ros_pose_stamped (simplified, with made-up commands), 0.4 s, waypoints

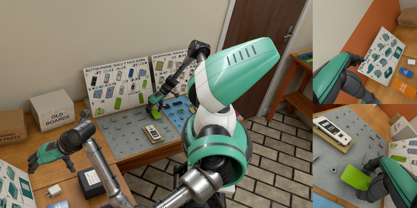R 237 -552 851, 0 0 -100, 83 55 0, 46, tips 15 16 125, 24 76 126, 6 76 125, -10 40 63, -21 40 57. L 530 276 1293, 0 0 -100, -100 0 0, 96, tips 15 12 123, 21 -106 124, 4 -106 125, -13 -107 122, -28 -104 102. Base. Camera 237 854 2098, 0 -76 -64, -99 -8 11
right_pose: {position: {x: 0.2375, y: -0.5520, z: 0.8506}, orientation: {x: -0.474, y: -0.881, z: 0.000, w: 0.000}}
right_gripper: {position: 0.0457}
right_thumb: {thumb_x: 0.0148, thumb_y: 0.0156, thumb_z: 0.1247}
right_index: {index_x: 0.0240, index_y: 0.0763, index_z: 0.1257}
right_middle: {middle_x: 0.0061, middle_y: 0.0763, middle_z: 0.1254}
right_ring: {ring_x: -0.0097, ring_y: 0.0402, ring_z: 0.0633}
right_little: {little_x: -0.0212, little_y: 0.0398, little_z: 0.0570}
left_pose: {position: {x: 0.5301, y: 0.2762, z: 1.2930}, orientation: {x: 0.707, y: -0.707, z: 0.000, w: 0.000}}
left_gripper: {position: 0.0960}
left_thumb: {thumb_x: 0.0151, thumb_y: 0.0120, thumb_z: 0.1231}
left_index: {index_x: 0.0211, index_y: -0.1057, index_z: 0.1242}
left_middle: {middle_x: 0.0040, middle_y: -0.1062, middle_z: 0.1253}
left_ring: {ring_x: -0.0125, ring_y: -0.1069, ring_z: 0.1215}
left_little: {little_x: -0.0281, little_y: -0.1044, little_z: 0.1022}
base: {forward: 0.0000, left: 0.0000, turn_left: 0.000}

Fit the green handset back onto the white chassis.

right_pose: {position: {x: 0.2369, y: -0.5311, z: 0.8709}, orientation: {x: -0.474, y: -0.881, z: 0.003, w: 0.003}}
right_gripper: {position: 0.0421}
right_thumb: {thumb_x: 0.0148, thumb_y: 0.0182, thumb_z: 0.1245}
right_index: {index_x: 0.0238, index_y: 0.0755, index_z: 0.1255}
right_middle: {middle_x: 0.0061, middle_y: 0.0750, middle_z: 0.1253}
right_ring: {ring_x: -0.0098, ring_y: 0.0402, ring_z: 0.0632}
right_little: {little_x: -0.0210, little_y: 0.0399, little_z: 0.0570}
left_pose: {position: {x: 0.5301, y: 0.2763, z: 1.2929}, orientation: {x: 0.707, y: -0.707, z: 0.000, w: 0.000}}
base: {forward: 0.0000, left: 0.0002, turn_left: 0.000}
